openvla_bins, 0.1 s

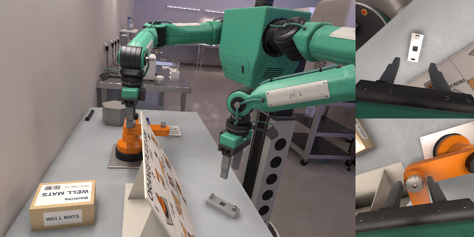R -158 9 846, -9 94 34, -4 -34 94, 51. L 154 150 740, -9 94 34, -63 21 -75, 61. Base. Camera 515, 9 -94 -34

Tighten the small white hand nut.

128 128 128 129 106 120 118 128 128 128 128 128 128 141 128 128 128
